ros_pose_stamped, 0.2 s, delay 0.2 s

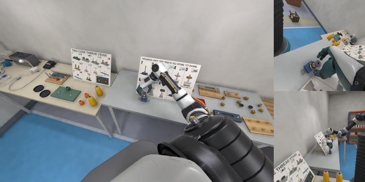R 434 -347 93, 0 0 -100, 34 94 0, 42, tips 15 19 124, 24 76 125, 6 75 126, -10 42 64, -22 39 57. Base. Head -32 50. Camera 58 -46 688, 54 -34 -77, -53 -85 0
pose: {position: {x: 0.4337, y: -0.3471, z: 0.0925}, orientation: {x: 0.172, y: 0.985, z: 0.000, w: 0.001}}
gripper: {position: 0.0419}
thumb: {thumb_x: 0.0148, thumb_y: 0.0185, thumb_z: 0.1241}
index: {index_x: 0.0240, index_y: 0.0756, index_z: 0.1252}
middle: {middle_x: 0.0062, middle_y: 0.0753, middle_z: 0.1255}
ring: {ring_x: -0.0098, ring_y: 0.0417, ring_z: 0.0640}
little: {little_x: -0.0216, little_y: 0.0394, little_z: 0.0575}
base: {forward: 0.0000, left: 0.0000, turn_left: 0.000}
head: {pan: -0.560, tilt: 0.873}

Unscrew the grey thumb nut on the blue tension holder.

pose: {position: {x: 0.4319, y: -0.3478, z: 0.0919}, orientation: {x: 0.435, y: 0.900, z: -0.002, w: 0.002}}
gripper: {position: 0.0422}
thumb: {thumb_x: 0.0146, thumb_y: 0.0187, thumb_z: 0.1241}
index: {index_x: 0.0240, index_y: 0.0756, index_z: 0.1248}
middle: {middle_x: 0.0062, middle_y: 0.0752, middle_z: 0.1256}
ring: {ring_x: -0.0098, ring_y: 0.0404, ring_z: 0.0654}
little: {little_x: -0.0207, little_y: 0.0393, little_z: 0.0597}
